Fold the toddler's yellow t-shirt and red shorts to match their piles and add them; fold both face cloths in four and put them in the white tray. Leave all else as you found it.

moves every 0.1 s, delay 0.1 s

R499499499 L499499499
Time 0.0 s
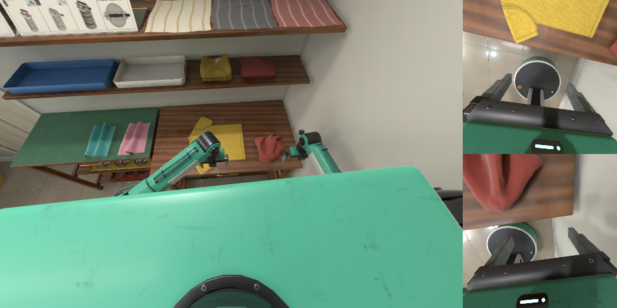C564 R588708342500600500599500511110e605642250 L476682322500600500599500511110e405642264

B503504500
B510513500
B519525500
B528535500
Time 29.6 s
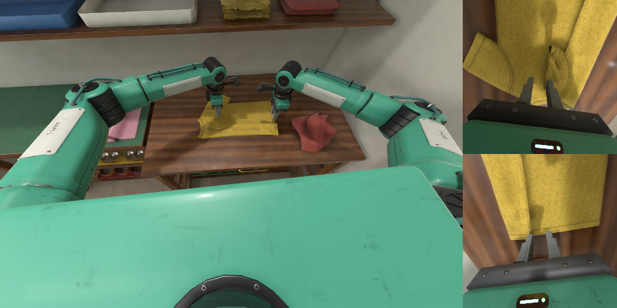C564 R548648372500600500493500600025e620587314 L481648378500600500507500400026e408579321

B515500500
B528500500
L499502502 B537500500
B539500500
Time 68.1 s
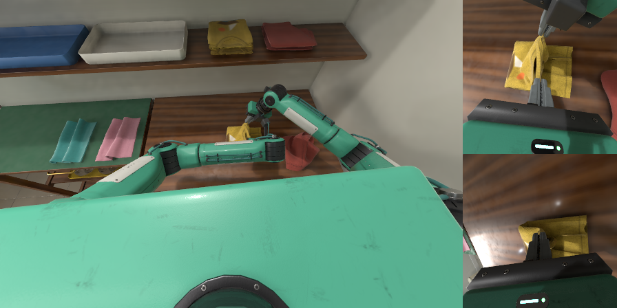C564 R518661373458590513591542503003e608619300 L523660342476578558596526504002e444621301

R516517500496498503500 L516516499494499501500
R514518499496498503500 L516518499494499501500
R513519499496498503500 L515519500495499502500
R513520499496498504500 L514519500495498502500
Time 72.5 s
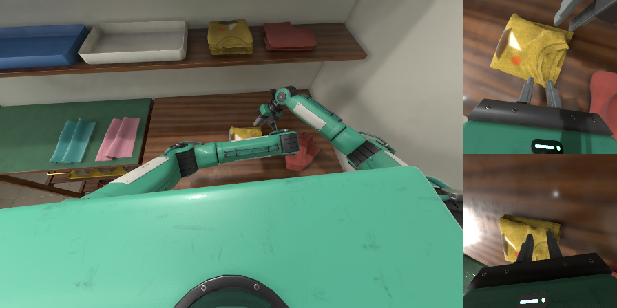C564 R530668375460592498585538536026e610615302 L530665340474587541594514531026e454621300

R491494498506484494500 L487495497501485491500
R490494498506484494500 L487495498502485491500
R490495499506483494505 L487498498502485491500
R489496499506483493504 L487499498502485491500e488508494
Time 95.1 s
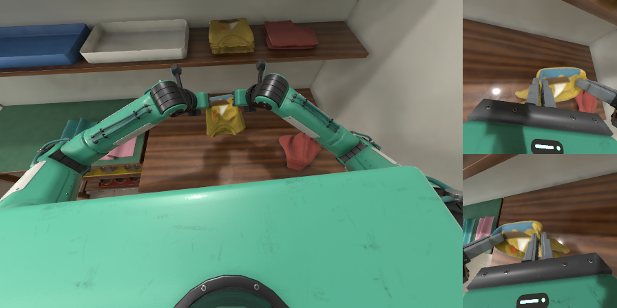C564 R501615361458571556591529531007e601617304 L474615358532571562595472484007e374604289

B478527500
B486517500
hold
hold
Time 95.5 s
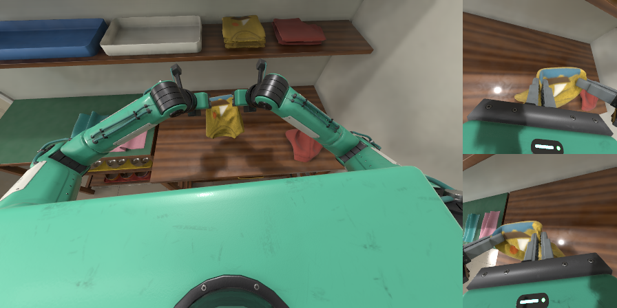C564 R502614363459571557591528531007e605618307 L475615360533571563594471484007e377605292

hold
hold
hold
hold
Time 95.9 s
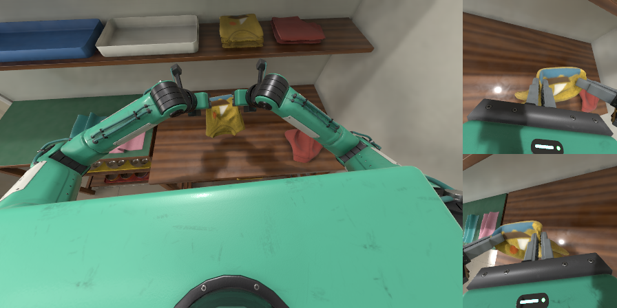C564 R501614362458571557591528531007e603618306 L474615359532571563594471484007e376605291

hold
hold
hold
hold
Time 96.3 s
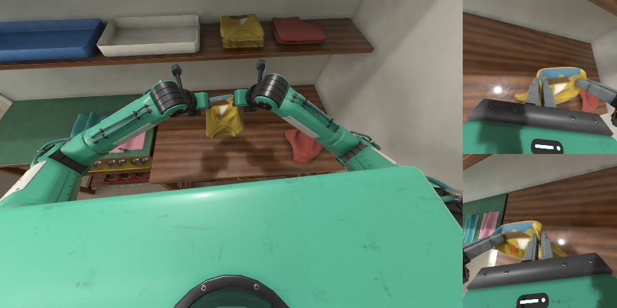C564 R501615362458571556591529531007e603618306 L474615359532571563594471484007e375605290

hold
hold
R500497499 L500497499
R500490499e499491500 L500490499e500491500
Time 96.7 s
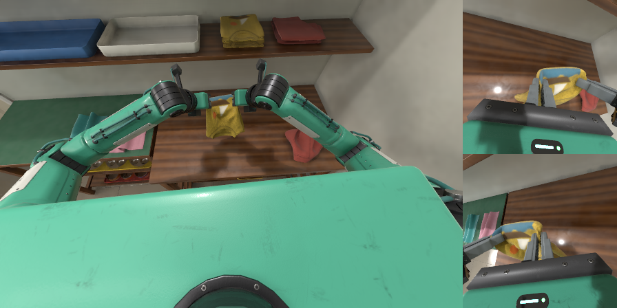C564 R501614362458571556591528531007e603617306 L474614359532571563594471484007e375605290

R500482499e500482500 L500482499e500482500
R500477499e500477500 L500477499e500478500
R500479498e500479500 L500479498e500479500
R500485499e499485500 L500485499e500485500
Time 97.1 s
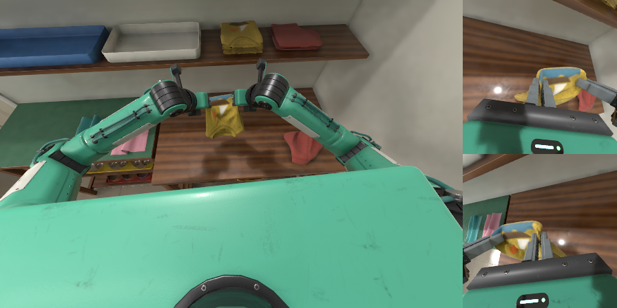C564 R501614362458571557591529531007e603617306 L474614359532571563594471484007e375605290

R500494499
L500499499
hold
hold
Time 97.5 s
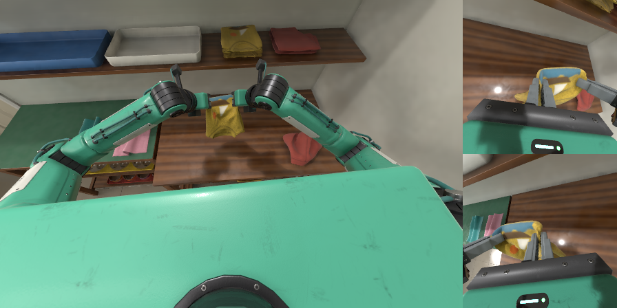C564 R501614362458571556591529531007e603617306 L474615359532571563594471484007e375605290

hold
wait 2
R501496500501500500500 L501496500501500500500
R505481504504500500500 L506481504504500500500
R510465508508500501500 L511465508508500501500
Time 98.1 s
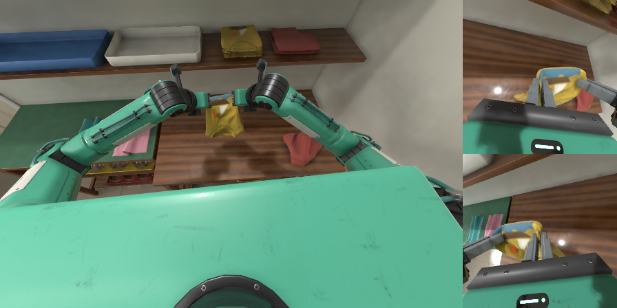C564 R503609363458569559591527532007e604616307 L476609361532568565594472483007e377604292

R514458511510500501500 L513458510510500501500
R515458512511500501500 L514458511511501501500
R514460511511500501500 L512460511511501501500e512485518
R512463510511500501500 L511462512511500501500e511485517
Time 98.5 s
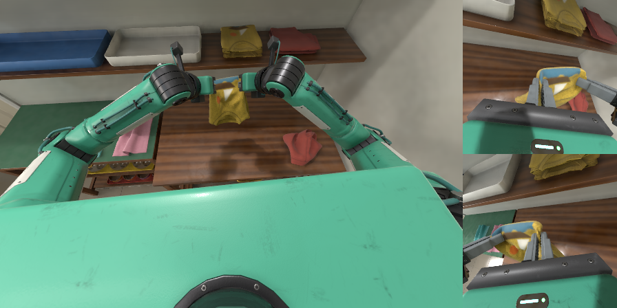C564 R508593368457558569590524537007e607610309 L481593366532558575595477478007e382599300

R511466511511500501500 L511465512511500501500e512487516
R511468512511500501500 L511468512511500501500e512489514
R511470512510500501500 L511470512510500501500
R510472511511500501500 L511471512510500501500
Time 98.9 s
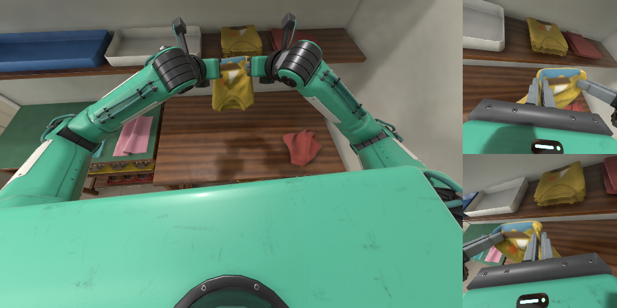C564 R512581373456548576590519540007e611606310 L485581371531548582595481476007e387594306

R509475511511501501500 L511474511511501501500
R510476512511501501500 L510476511512501500500
R509477513512500501500 L510477511512500500500
R508478513512500500500 L510478512512500501500
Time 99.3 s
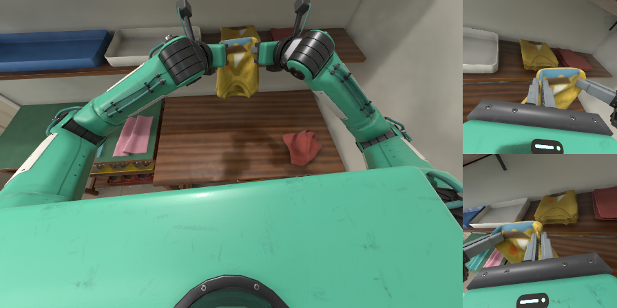C564 R516571379456534583590514542007e614604309 L490571376531535589595486473007e391592310

R509480513512500500500 L509480513512500501500
R509481514512500501500 L509482513512500501500e507495506
R509483514511500501500e508498495 L508484514511500501500
R509484514511500501500 L507485514511500501500
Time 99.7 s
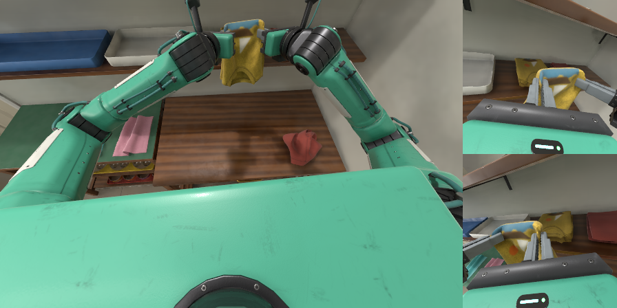C564 R520563385455520587589508544007e617603307 L494564383530520593595492471007e395590312

R509486514512500501500 L508487514512500501500
R508490513511500501500 L508489513511501501500
R505493508507500501500 L505493507507501500500
L501497501503500500500
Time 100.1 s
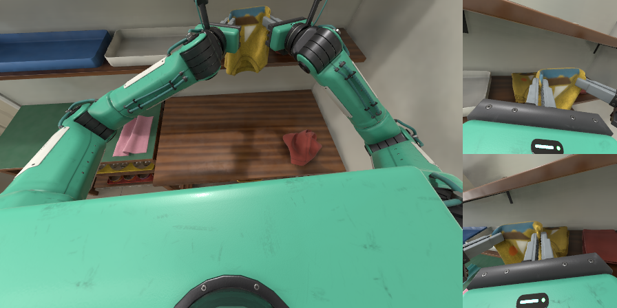C564 R524559391455506589589503545007e618604305 L497560388530507595595497470007e397591313

L499499498
hold
hold
hold
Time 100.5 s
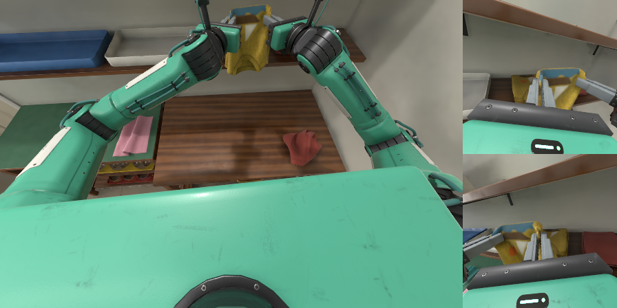C564 R524559391455506589589503545007e619604305 L497560388530507595595498470007e398591313

R498499499 L498499499
R497499499
L498498499
hold
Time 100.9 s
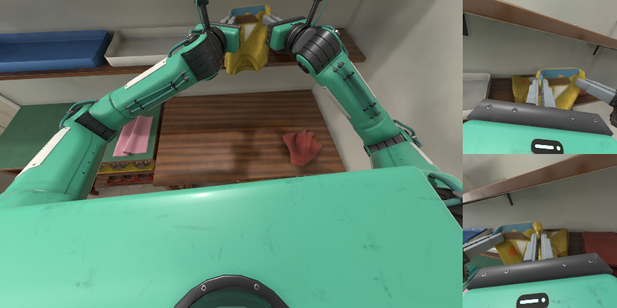C564 R523559391455506589589503545007e618604305 L497560388530507595595498470007e397591313

hold
L499499498
hold
hold
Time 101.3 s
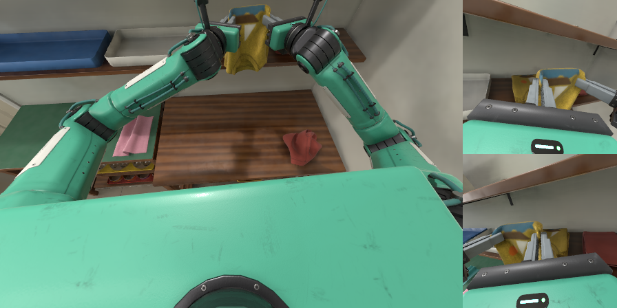C564 R523559391455506589589503545007e618604305 L497559388530507595595498470007e397591313

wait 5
R498498506 L498499506
R497498514 L497499514
R497499518 L497499519
R498499518 L497499519
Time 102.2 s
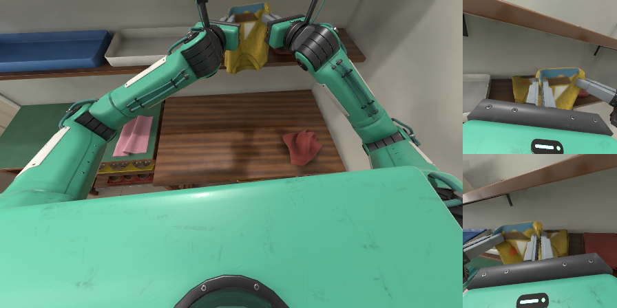C564 R523559395455506589589503545007e616604307 L496560393530507595595498470007e398590314

R498498517 L497498518e503493504
R498498517 L497498518e502493504
R498499517 L497499518e503495503
R498499517 L497500517e504496503
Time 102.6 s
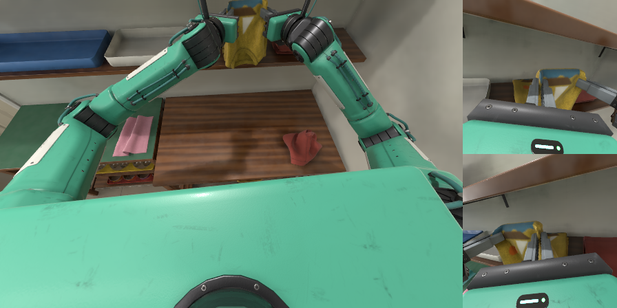C564 R522559404455506589589503545007e613602311 L495560402530507595595498470007e399588315

R497500517 L497499517
R497500517 L498499517
R498499517 L498498517
R498499517 L498499517
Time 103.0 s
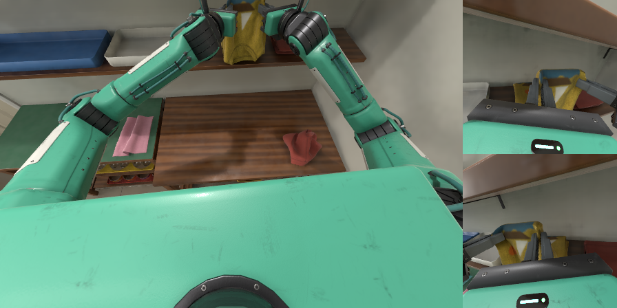C564 R521559412455506589589503545007e610601314 L495559410530507595595498470007e401586316

R498500518 L497499517
R498500518 L497500517
R499501518499500499500 L497501517499500500500e505492505
R498502517497500499500 L498503517497500500500
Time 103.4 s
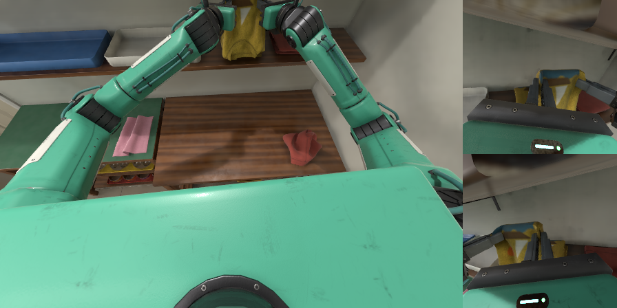C564 R521560420455507589589503545007e607599317 L494560417530507595595497470007e403584318

R498504517496500500500e493489511 L498505517496500500500
R497508518496500500500e492490510 L498508517496500500500
R498509519496501499500 L498510518496500499500
R498511518496500499500 L498512518496500499500
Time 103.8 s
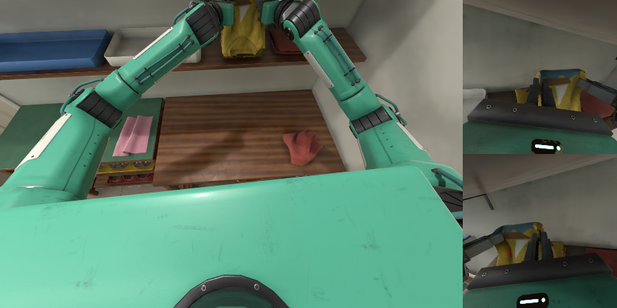C564 R520563428455512588589505545007e604595321 L493563426530512595595495470007e406582320

R499512518496500500500 L497513518496500500500
R498512517496500500500 L498512516496500500500
R498512515496500499500 L498511515496500500500
R498511514496500499500 L497511515495500500500
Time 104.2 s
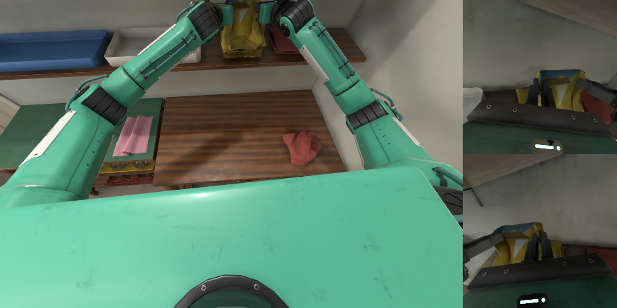C564 R520568436455518588589507544007e601593323 L493569434530518594595493471007e410580321

R498510513494500499500 L498509514494500499500
R498508513493500499500 L498508513494500499500
R499508512493501500500 L498509512493500500500e511486506
R498509512493501500500 L498510512493501500500e511485506
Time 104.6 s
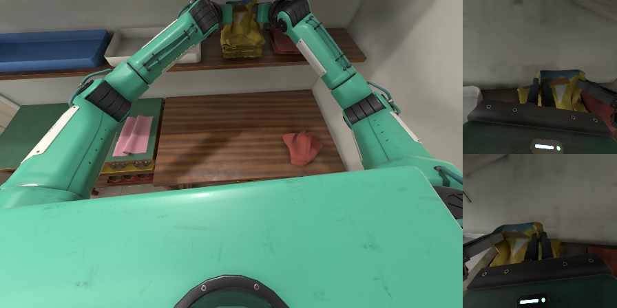C564 R519573443455526586589510544007e598589327 L492573440530526592595489472007e413576323

R497510512492500499500 L498509512493500499500e513486506
R497509512492500499500 L497511511492500499500e515488506
R499509510493500499500 L498509510492500500500
R499509509493500499500 L498509509492500500500
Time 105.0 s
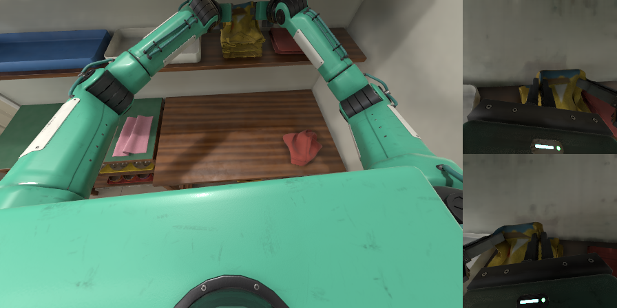C564 R519578449456536582590515542007e593585330 L492578446531536588595485473007e418571325

R499510509492500499500 L499509509493500499500
R499509509493500499500 L499509508493500499500
R499505505496500500500 L498506504
hold
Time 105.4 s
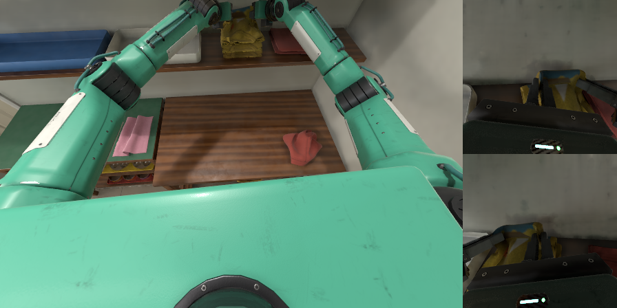C564 R518583453456544578590518541007e589583332 L491583451531545584595482475007e424568326

hold
hold
hold
hold
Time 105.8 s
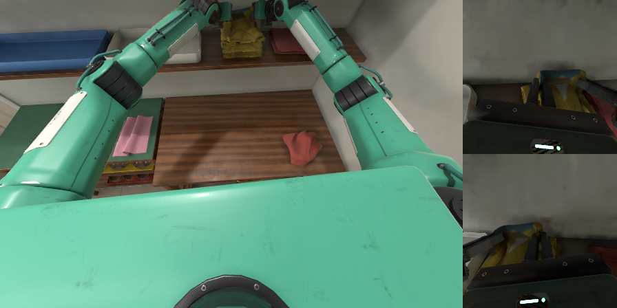C564 R519582453456544578590518540007e589583333 L491583451531545584595482475007e424568326

R499502494498500500500 L500502494498500500500
R499504490496500499500 L500504490496500500500
R500504489496500499500 L500504488496500500500
R499503490496500500500 L499503489496500499500
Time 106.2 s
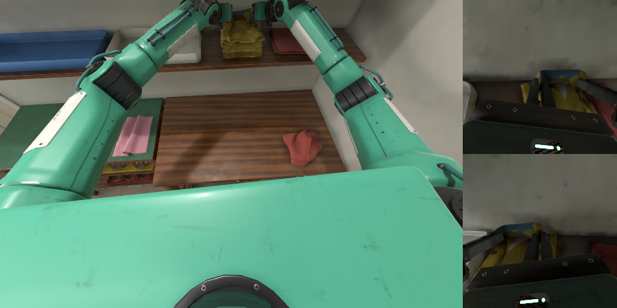C564 R519584451456548576590519540007e590583332 L492584448531548582595481476007e422569326

R499503491496500500500 L500502491496500499500
R499502493496500499500 L500502493496500500500
R499502494496500499500 L500501494496501500500
R499500495496500500500 L500500496496501500500
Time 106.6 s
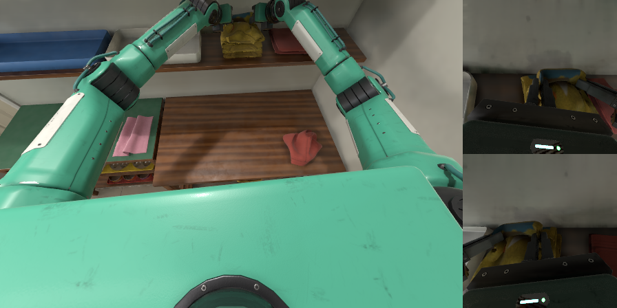C564 R519585448456552574590521539007e591583332 L492586446531552580595479477007e421569326

R499499496497500500500 L499500497497500500500
hold
hold
hold
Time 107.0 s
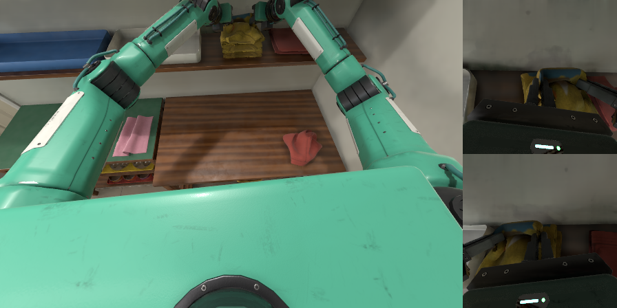C564 R519586447456554572590522538007e591582332 L492586445531555578595478477007e422568326

R501499498500501499503 L497498497500500500503
R503499498500501499513 L495498496500499500513
R504498498 L494499496
R504498497500501500510 L494499496500499501510
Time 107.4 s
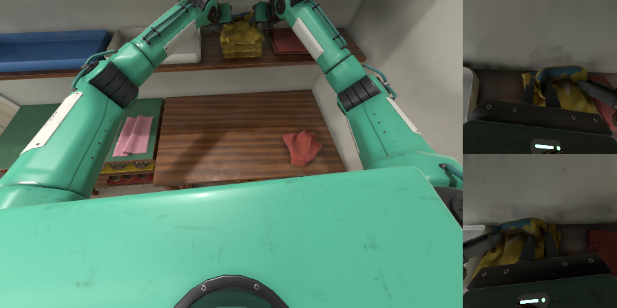C564 R520586447458555572590521537029e591582332 L490586445530555578595478478029e421569326

R505498497500501499500 L494498496
R505498498500501499510 L494498496500499501510
R504498498 L493498497
R504499498501501499500 L494499497500499500500
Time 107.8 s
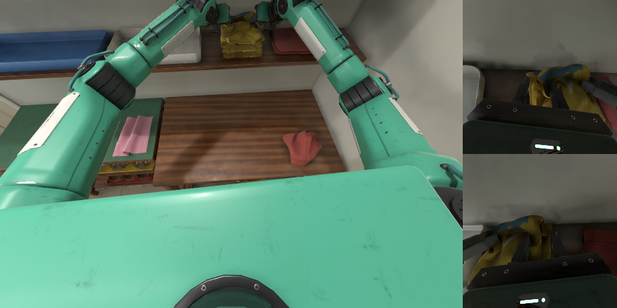C564 R522586447459555573591521536040e593582331 L488585444528555578596480480040e419569325

hold
hold
hold
R500499503 L497500503501500500500
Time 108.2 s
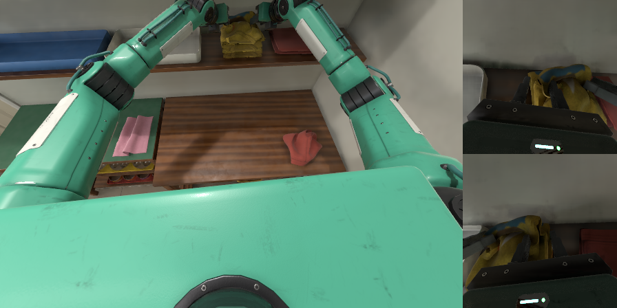C564 R523586447460555573591520535040e593582331 L488586444528555578596480480040e418569325

R500500507 L496500507
R500500509501500500500 L496501509501500500500
R501500509 L496500508501500500500
R501499507502500500500 L496500506502500500500
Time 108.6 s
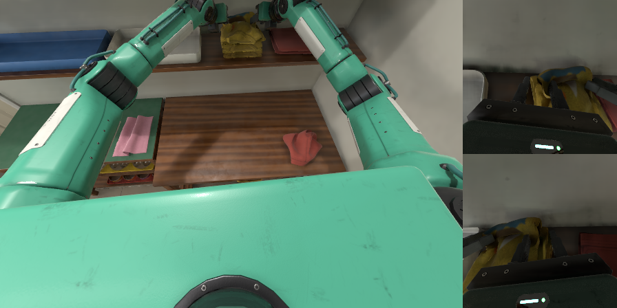C564 R524586451460554574591519536040e591581332 L486586448528554579596480480040e421568326

R500499505 L497498504
R501499503 L497499502
R501498501502500500500 L497497501502500500500
R501496500506500501500 L497496499506500501500
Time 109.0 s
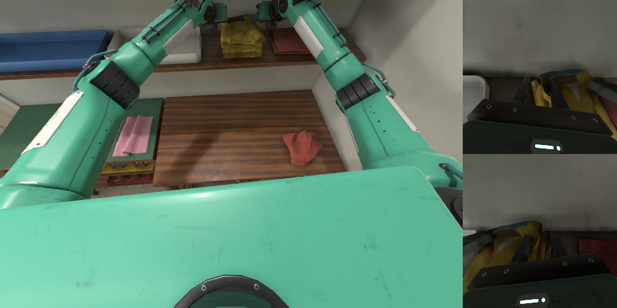C564 R524586453459552575591518536040e590581333 L485586450528552581596481479040e422568326

R501494499509500501500e506505496 L498494498509500501500e494503499
R501489498511500501500 L498490497511500501500
R500485497511500501500 L498485497511500501500
R500482495511500501500 L498483495511500501500
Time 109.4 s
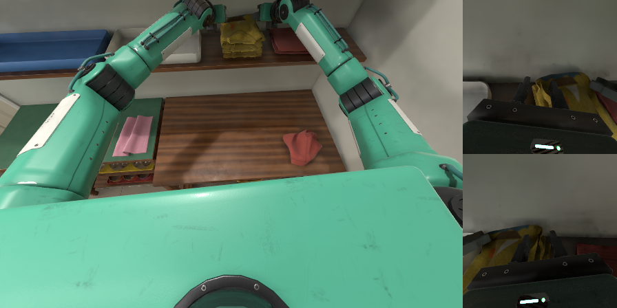C564 R525582453459541582591515539040e594584330 L485582450527541587596485477040e417570325

R500481495511500501500 L498482495511500500500
R500487496 L498488495507500500500
L500494497
R500499498501500500500
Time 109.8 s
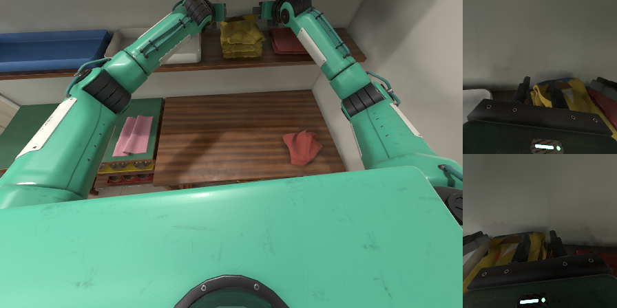C564 R525577452459532585591512540040e596585329 L485578449527532591596488475040e415572324

hold
R499499498 L499499498
hold
hold
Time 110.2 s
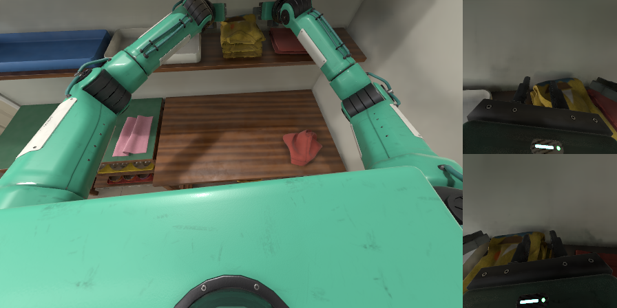C564 R525578452459532585591512540040e596586329 L485578449527532591596488475040e415572324

hold
R499498498 L498499498
hold
hold
hold
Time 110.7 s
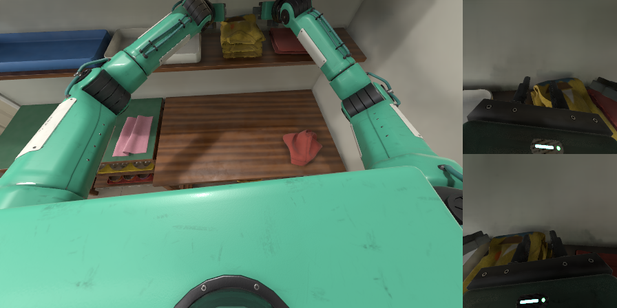C564 R525577452459532585591512540040e596586329 L484578449527532591596488475040e414572324

R501492487502501500500 L500492486502499500500
R502486476504501500500 L501486475504499500500
R503483469505501500500 L501484469505499501500
R503484468505501500500 L500484468505499501500e483506494
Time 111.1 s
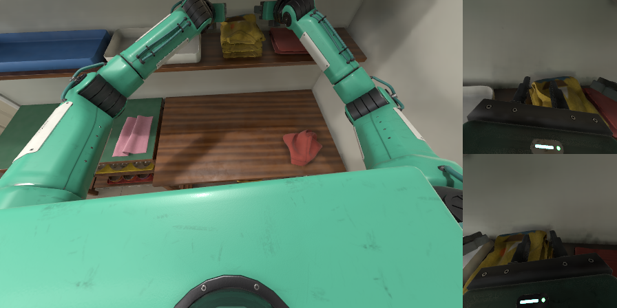C564 R527572443460527588592509539040e601589325 L485573439526527593597491476040e409575322

R503487468505501500500 L500487467504499501500
R503489469504501500500 L498489467504499500500
R503492467504501500500 L498492466505499500500
R504493465504501500500 L498493465504499501500
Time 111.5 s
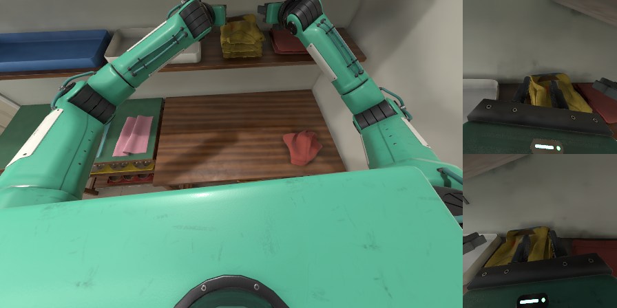C564 R529569429461521590592507538040e608593319 L485569425524521595597493477040e401579318

R506496462499502499500e517504486 L499496463499497501500e488503494
R509497458494504498500e518496489 L498498462494496501500
R512499453492505497500 L496500459491496501500
R514500451491504497500 L492502458490496501500
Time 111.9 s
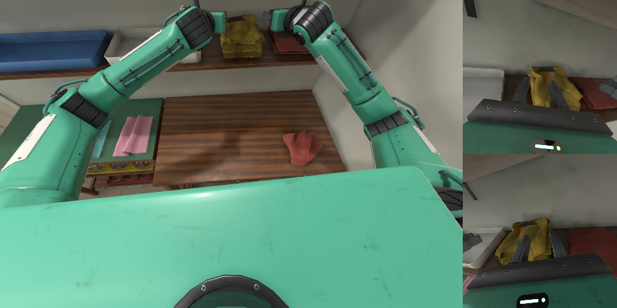C564 R532568414466528590594507533040e617594313 L484568411519528594598493482040e395580316

R514500453490504498500 L491501458490495501500
R514500458490504498500 L491499458490495501500e492494498
R514500469490505497500 L491499461490495501500e493492499
R513500481490505497506 L491500465489496501500e496492500
